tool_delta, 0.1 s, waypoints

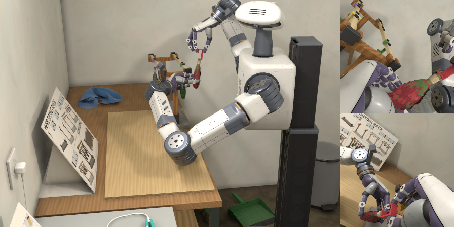R 115 441 1855, -11 99 -5, -99 -11 -5, 24, tips 15 27 124, 20 59 126, 4 74 126, -13 75 122, -27 77 110. L 92 568 1847, 97 6 25, 25 0 -97, 43, tips 18 -13 125, 21 -70 126, 4 -72 124, -13 -90 122, -27 -89 109. Base. Camera 827, -1 37 93, 100 2 0

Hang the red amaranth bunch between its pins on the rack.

R500500499500500500486t501510498i500492497m500500500r500500500l500500500 L500500500500500500507t500505500i500496500m500496500r500495500l500496499 B500500500
